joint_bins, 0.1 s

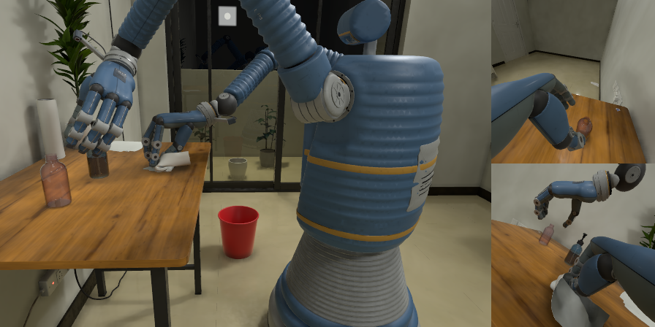R joints 113 -21 63 87 15 25 -61, 478 522 780, 14 48 -87, 39 78 49, 0, tips 26 65 198, 39 83 201, 7 81 199, -22 81 194. L joints 165 30 -16 108 -70 -85 -172, 403 791 919, 14 55 -82, 97 -25 0, 90, tips 27 -17 198, 37 -132 200, 7 -133 200, -22 -134 194. Torso joints 15. Camera -422 1088 1100, 63 -71 -30, -74 -67 2

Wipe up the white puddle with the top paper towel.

127 126 126 120 129 122 127 0 128 128 128 128 128 128 128 128 128 128 128 128 128 128 128 128 128 128 128 149 128 128 128 128 128 128 128 128 128 128 128 128 128
